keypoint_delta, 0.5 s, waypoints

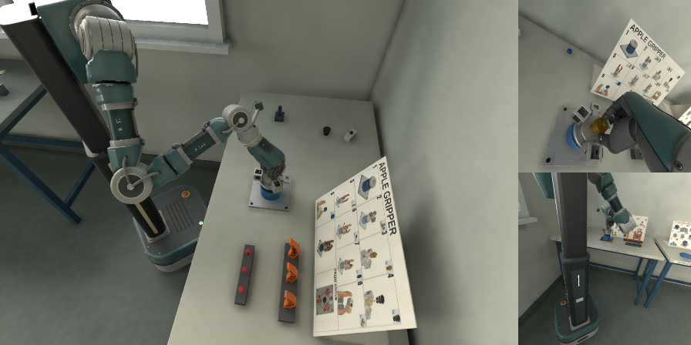R 35 721 561, 0 100 0, 89 0 -46, 11, tips 9 29 124, 15 66 126, 7 45 62, -10 43 56, -22 42 51. Base. Camera 1653, -1 79 61, 100 1 0

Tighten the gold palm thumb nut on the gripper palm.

R505502508487499478511499524t505491500i500504499m500499506r500498504l500498503 B501500502
